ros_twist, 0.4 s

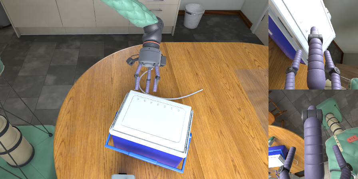R 488 82 1234, 0 0 -100, 0 -100 0, 102. L 116 790 988, 82 -16 -54, 51 -22 83, 61. Camera 578 699 1515, -66 7 -75, 7 100 3

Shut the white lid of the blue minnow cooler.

right_twist: {linear: {x: 0.000, y: 0.000, z: 0.000}, angular: {x: 0.00, y: 0.00, z: 0.00}}
right_gripper: {position: 0.102}
left_twist: {linear: {x: -0.121, y: 0.034, z: 0.112}, angular: {x: 0.00, y: 0.00, z: 0.01}}
left_gripper: {position: 0.100}
